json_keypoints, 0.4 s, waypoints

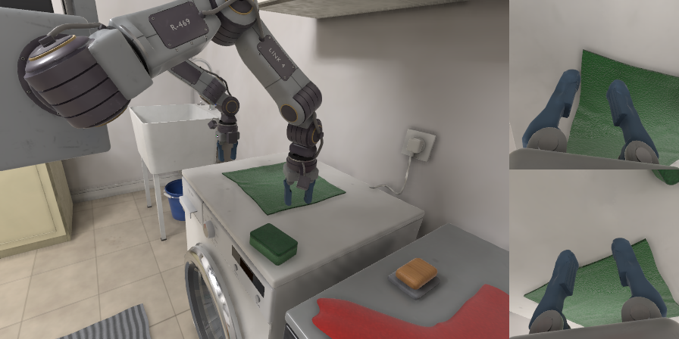R 437 -299 78, 10 4 -99, -83 55 -6, 35. L 488 54 70, 0 0 -100, 97 -23 0, 28. Base. Camera -42 -631 399, 64 66 -40, 73 -68 5
{"right": {"points": [425.4, -303.5, 197.7, 460.0, -314.4, 80.1, 414.6, -284.2, 76.6]}, "left": {"points": [488.9, 53.5, 190.1, 511.6, 48.2, 70.1, 465.3, 59.2, 70.2]}, "base": [0.0, 0.0, 0.000]}

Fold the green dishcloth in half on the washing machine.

{"right": {"points": [426.7, -219.2, 188.3, 451.2, -224.7, 68.5, 404.0, -213.3, 68.2]}, "left": {"points": [487.5, 49.4, 188.1, 510.4, 43.9, 68.1, 464.0, 55.0, 68.2]}, "base": [-0.2, -0.5, 0.001]}
